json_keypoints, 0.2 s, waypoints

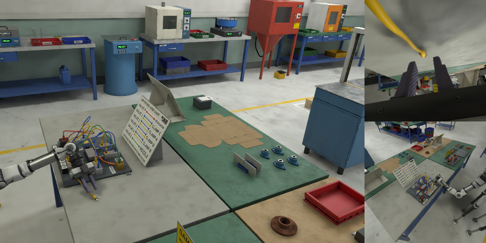R 782 86 41, 31 -70 -64, 91 41 0, 28. Base. Camera 686 -1203 1003, 36 83 -43, 93 -37 5
{"arm": {"points": [744.9, 170.3, 118.1, 760.3, 76.3, 41.1, 804.5, 96.2, 41.0]}, "base": [0.0, 0.0, 0.000]}

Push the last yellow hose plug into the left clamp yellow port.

{"arm": {"points": [745.7, 166.4, 113.1, 763.1, 73.5, 36.1, 802.0, 90.5, 36.0]}, "base": [0.1, 0.0, 0.000]}
